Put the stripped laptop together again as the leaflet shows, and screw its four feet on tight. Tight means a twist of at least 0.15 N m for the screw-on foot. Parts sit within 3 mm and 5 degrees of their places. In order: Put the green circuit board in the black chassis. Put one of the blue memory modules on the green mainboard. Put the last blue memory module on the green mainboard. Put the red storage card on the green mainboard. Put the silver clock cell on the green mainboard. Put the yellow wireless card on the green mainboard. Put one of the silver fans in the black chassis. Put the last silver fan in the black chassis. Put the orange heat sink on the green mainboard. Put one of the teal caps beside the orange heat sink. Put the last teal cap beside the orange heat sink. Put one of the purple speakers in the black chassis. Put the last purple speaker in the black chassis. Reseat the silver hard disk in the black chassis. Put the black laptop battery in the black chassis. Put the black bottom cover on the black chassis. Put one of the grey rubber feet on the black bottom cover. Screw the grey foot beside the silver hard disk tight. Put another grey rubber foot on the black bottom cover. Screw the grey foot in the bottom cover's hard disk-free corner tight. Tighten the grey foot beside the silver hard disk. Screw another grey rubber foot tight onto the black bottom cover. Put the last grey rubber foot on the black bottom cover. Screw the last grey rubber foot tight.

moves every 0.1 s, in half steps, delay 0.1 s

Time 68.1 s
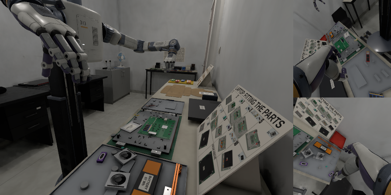C517 R451513328500600500594500465096t515488623i521606624m504606625r487607622l472604602e379403355 L537533509500600499545501589025t516481607i517425608m506456574r490460566l478461559e484488573

L508494515
L503498505
L500500500500502500500
hold
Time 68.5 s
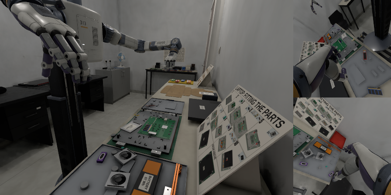C517 R451513328500600500594500465096t515488623i521606624m504606625r487607622l472604602e379403355 L538532511500600500549500587025t516481607i517425608m506456574r490460566l478461559e485488572

hold
hold
R500506500 L500506500
R500518500e500516500 L500518500e500514500
R500530500e500530503 L500530500e500530500
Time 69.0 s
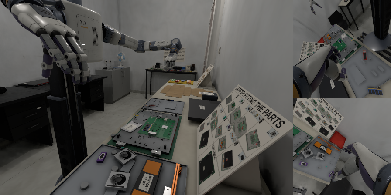C517 R451515328500600500594500465096t515488623i521606624m504606625r487607622l472604602e379404355 L538534511500600500549500587025t516481607i517425608m506456574r490460566l478461559e485489572

R500540500e500540503 L500540500e500540500
R500548500e498546496 L500548500e500544500
R500554500e498552490 L500554500e500546500
R500552500e499550492 L500552500e500546500
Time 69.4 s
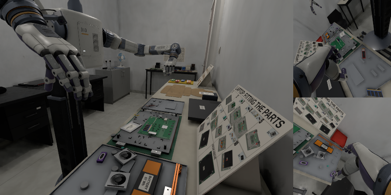C517 R451525328500600500594500465096t515488623i521606624m504606625r487607622l472604602e379414354 L538544511500600500549500587025t516481607i517425608m506456574r490460566l478461559e485498572

R500544500e500544497 L500544500e500544500
R500540500e500540503 L500540500e500542500
R500542500e500544500 L500544500e500544500
R500540500e500542500 L500542500e500542500
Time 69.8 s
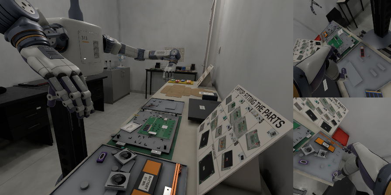C517 R451535328500600500594500465096t515488623i521606624m504606625r487607622l472604602e379423353 L538554511500600500549500587025t516481607i517425608m506456574r490460566l478461559e485508572

R500542500e498542499 L500542500e500542500
R500538500e500540503 L500538500e500540500
R500542500e500542500 L500542500e500542500
R500542500e500542500 L500542500e500542500
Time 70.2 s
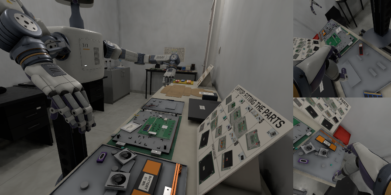C517 R451543328500600500594500465096t515488623i521606624m504606625r487607622l472604602e379432353 L538563511500600500549500587025t516481607i517425608m506456574r490460566l478461559e485517572

R500540500e502540501 L500540500e500542500
R500540500e502540501 L500538500e500540500
R500542500e500542500 L500540500e500540500
R500542500e500542500 L500542500e500542500
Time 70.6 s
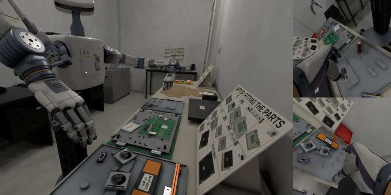C517 R451552328500600500594500465096t515488623i521606624m504606625r487607622l472604602e379441353 L538571511500600500549500587025t516481607i517425608m506456574r490460566l478461559e485525572

R500536500e502538504 L500538500e500540500
R500528500e502530513 L500528500e500538500
R500516500 L500516500
hold
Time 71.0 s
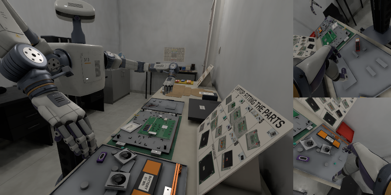C517 R451558328500600500594500465096t515488623i521606624m504606625r487607622l472604602e379448355 L538577511500600500549500587025t516481607i517425608m506456574r490460566l478461559e485533572

hold
L500502500
hold
hold
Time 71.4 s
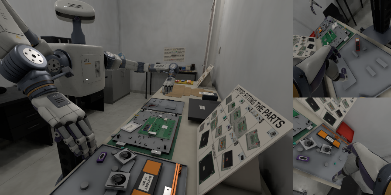C517 R451558328500600500594500465096t515488623i521606624m504606625r487607622l472604602e379447355 L538577511500600500549500587025t516481607i517425608m506456574r490460566l478461559e485532572

L507506519497506500500
L518510541492512501500
L528518563486518504500
L535524577483524504500
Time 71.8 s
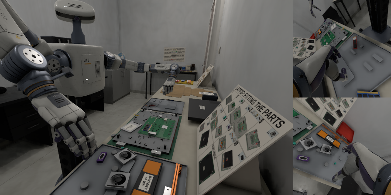C517 R451558328500600500594500465096t515488623i521606624m504606625r487607622l472604602e379447355 L541579518499600494556505583025t516481607i517425608m506456574r490460566l478461559e486533571

L538526582482526503500
L536520578483526501500
L527514557489520501500
L517510535493514502500
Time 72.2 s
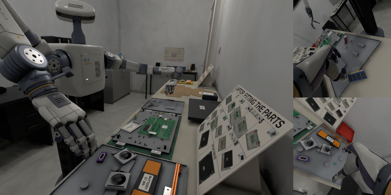C517 R451558328500600500594500465096t515488623i521606624m504606625r487607622l472604602e379447355 L548584533495598482569516571025t516481607i517425608m506456574r490460566l478461559e491536564

L513510524496510502500e523494475
L512510523496508502500
L512512520495510503500e526476469
L512512520494510500500e533462465
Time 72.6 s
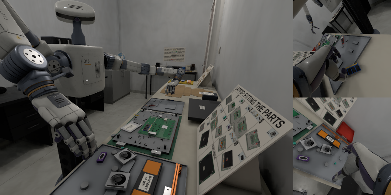C517 R451558328500600500594500465096t515488623i521606624m504606625r487607622l472604602e379448356 L550586538492597478573521565025t516481607i517425608m506456574r490460566l478461559e497534558

L513518522496506499500e529470462
L508532512497504500500e530490452
L506536505
L504532498501502498500
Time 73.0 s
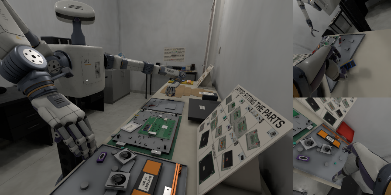C517 R451558328500600500594500465096t515488623i521606624m504606625r487607622l472604602e379448356 L553591541491597475576523562025t516481607i517425608m506456574r490460566l478461559e503531549

L500528497
hold
L498504499
hold
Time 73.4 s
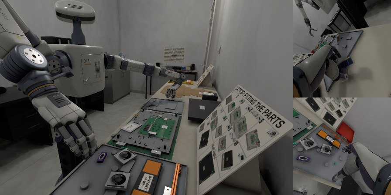C517 R451558328500600500594500465096t515488623i521606624m504606625r487607622l472604602e379448355 L553595540492597476576522561025t516481607i517425608m506456574r490460566l478461559e503533547

hold
hold
L500502500
L501504498
L500506497
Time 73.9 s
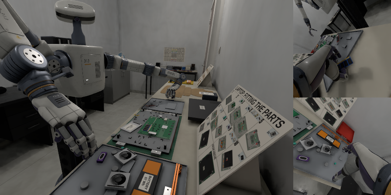C517 R451558328500600500594500465096t515488623i521606624m504606625r487607622l472604602e379448355 L553595540492597476576522561025t516481607i517425608m506456574r490460566l478461559e503533547

L500508497
L500510500
L498510499
L498510499i500501500
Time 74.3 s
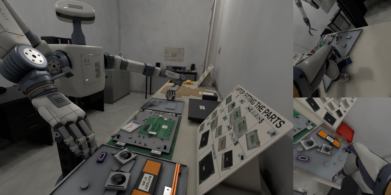C517 R451558328500600500594500465096t515488623i521606624m504606625r487607622l472604602e379448355 L552597540491597476576522561025t516481607i517425608m506456574r490460566l478461559e504534546

L500508500
hold
hold
L500502500
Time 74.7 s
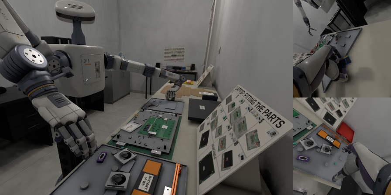C517 R451558328500600500594500465096t515488623i521606624m504606625r487607622l472604602e379448355 L552598540492597476576522561025t516481607i517426608m506456574r490460566l478461559e504535545

hold
hold
Lt501496500i500506500
hold
Li501506500
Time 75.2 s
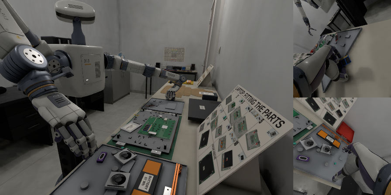C517 R451558328500600500594500465096t515488623i521606624m504606625r487607622l472604602e379448355 L552598540491597476576522561021t516479607i517429608m506456574r490460566l478461559e504535544

Li501506500
Lt501497500i501506500
Lt500497500i500506500
Lt500500499i500502499
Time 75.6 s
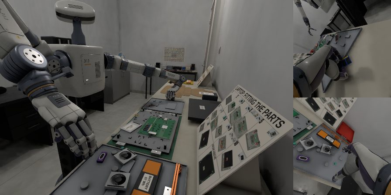C517 R451558328500600500594500465096t515488623i521606624m504606625r487607622l472604602e379448355 L552598540492597476576522561015t517476607i517435609m506456574r490460566l478461559e504535544

L500500500t500498498i501504497m500500498r500500498l500500499
Lt500497498m500500497r500500497l501500497
Lt500496499i501505498m500500497r500500497
Lt500498500i501504499m500500497r500500497l501499497
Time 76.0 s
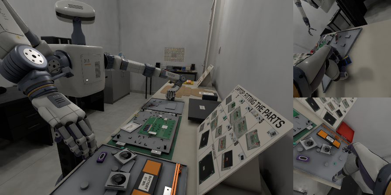C517 R451558328500600500594500465096t515488623i521606624m504606625r487607622l472604602e379448355 L552598540492597476576522561015t517475606i518435608m506456571r490460563l479461557e504535545

Lm500500497r500500497
Lm500500497r500499498l500499498
Li500505498m500500497r500499498
L500498500
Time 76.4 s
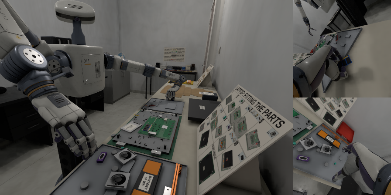C517 R451558328500600500594500465096t515488623i521606624m504606625r487607622l472604602e379448355 L552598540492597476576522561014t517475607i518435609m506456568r490459560l479460555e504535545

L500494500l500500499
L499490502
L497488500t500498498i501505498
L496484502r500499499e496480520
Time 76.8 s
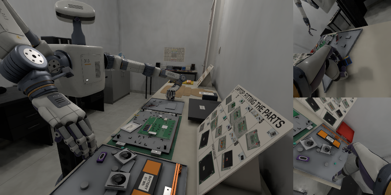C517 R451558328500600500594500465096t515488623i521606624m504606625r487607622l472604602e379448355 L552596540492597476576522561014t517475607i517435608m506456567r490459559l479460554e503533548

L494478498500498500500m500500499
L487472484500490500500
L477464468499480502500l500499499
L471456457498470499500t500497499i501505498
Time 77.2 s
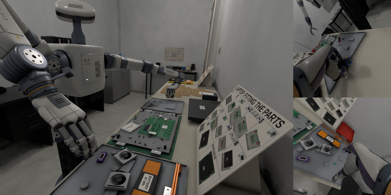C517 R451559328500600500594500465096t515488623i521606624m504606625r487607622l472604602e379448355 L550591537493597476571522567014t517475607i518435608m506456566r490458559l479459553e497527559

L467456449500464500500m500499499r499500499
L468466442500464503500t500497498
L472480437502464504500
L474490438503464503500
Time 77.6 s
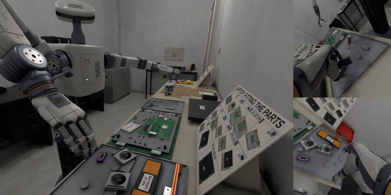C517 R451558328500600500594500465096t515488623i521606624m504606625r487607622l472604602e379448355 L543584525498597477552521583014t517475607i518435608m506455565r490458558l478459553e486522573

L475498442505462504500
L476502445503462505500
L478502445502464504500
L478500442503464503500e479488519
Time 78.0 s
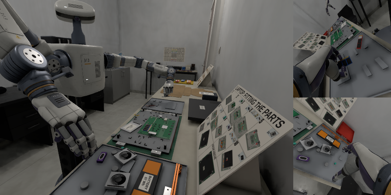C517 R451558328500600500594500465096t515488623i521606624m504606625r487607622l472604602e379448355 L538584513501598480528519594014t517475607i518435608m506455565r490458558l478459553e479521579

L478498439505464504500
L477498441505464504500
L475498442505464504500
L474498444505464504500
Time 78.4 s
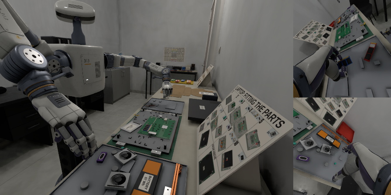C517 R451558328500600500594500465096t515488623i521606624m504606625r487607622l472604602e379448355 L534584501502599484501516599014t517475607i518435608m506455565r490458558l478459553e476519581

L473498443505464504500
L474496444505464504500
L476496445503464503500
L477498447505464504500
